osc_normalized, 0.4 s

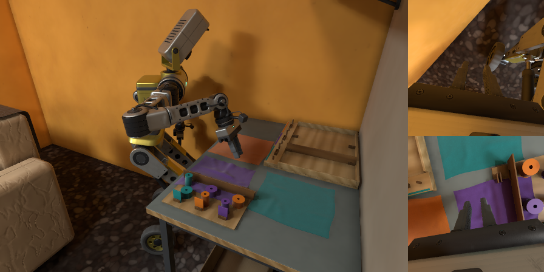R 330 -440 850, 37 -20 -91, -48 -88 -1, 20. L 30 289 510, -8 14 -99, 11 -98 -15, 30. Base. Camera 205 -1258 1321, 0 90 -44, 100 0 -1

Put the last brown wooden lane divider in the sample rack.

[-0.426, -0.235, -0.060, 0.000, 0.000, 0.000, 0.64, 0.000, 0.000, 0.000, 0.000, 0.000, 0.000, 0.45, 0.000, 0.000, 0.000]
